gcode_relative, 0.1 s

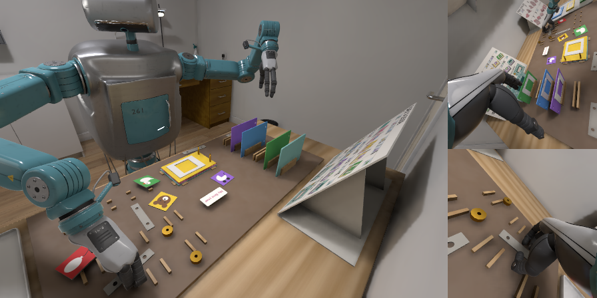R 660 -321 805, 0 0 -100, 99 16 0, 9, tips 17 30 107, 18 64 108, 6 43 74. L 495 327 1030, 0 0 -100, -76 65 0, 96, tips 15 12 123, 21 -106 124, 4 -106 125. Base. Camera 934 -351 1230, -59 62 -52, 71 70 4

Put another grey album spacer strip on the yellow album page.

T1 G91 G1 X0.0 Y0.0 Z0.0 A0.0 B0.0 C0.0 S6.4
T1 M100 (thumb) 1.0 0.8 0.0
T1 M100 (index) 0.2 -1.3 0.0
